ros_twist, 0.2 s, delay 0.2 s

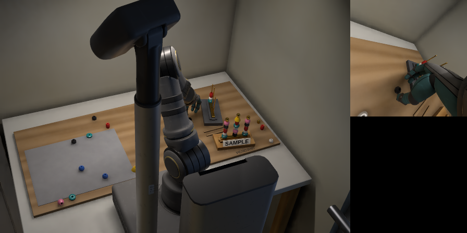R 432 -191 53, 0 0 -100, 52 -85 0, 37, tips 13 14 105, 20 64 105, 5 64 106. Base. Camera -686 390 1160, 67 -31 -67, -38 -92 5

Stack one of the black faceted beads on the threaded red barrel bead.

twist: {linear: {x: 0.003, y: 0.004, z: -0.056}, angular: {x: 0.00, y: 0.00, z: 0.00}}
gripper: {position: 0.029}
thumb: {thumb_x: -0.001, thumb_y: 0.035, thumb_z: 0.000}
index: {index_x: 0.000, index_y: -0.022, index_z: 0.005}
middle: {middle_x: 0.000, middle_y: -0.030, middle_z: 0.000}
cmd_vel: {linear: {x: 0.000, y: 0.000}, angular: {z: 0.00}}
